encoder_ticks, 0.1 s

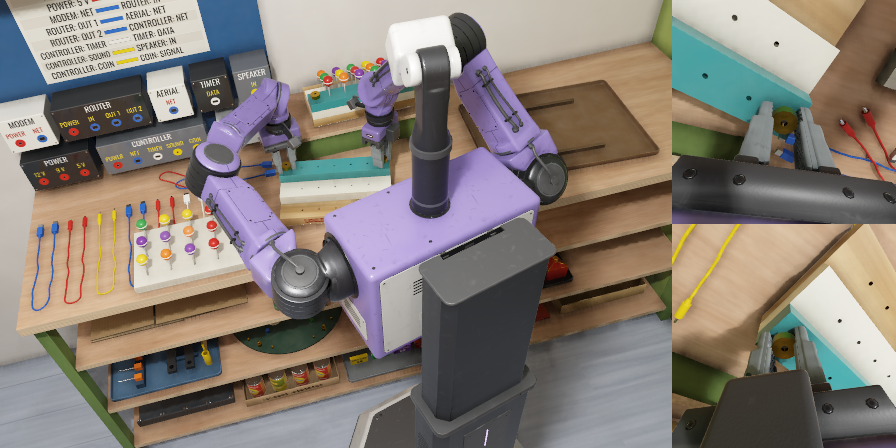R joints 149 -14 7 105 26 -50 169, 486 -145 90, 0 0 -100, -48 88 0, 23. L joints 106 14 63 67 87 91 -168, 597 73 91, 0 0 -100, 13 99 0, 25. Torso joints 706. Base. Camera -591 426 1159, 64 -25 -73, -46 -89 -9
3741,1886,2130,3243,2340,1482,3966,23,3255,2205,2765,2806,3039,3082,134,25,706,0,0,2048

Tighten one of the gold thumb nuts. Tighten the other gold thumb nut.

3739,1886,2130,3242,2339,1483,3965,14,3254,2205,2764,2805,3039,3081,134,15,706,0,0,2048
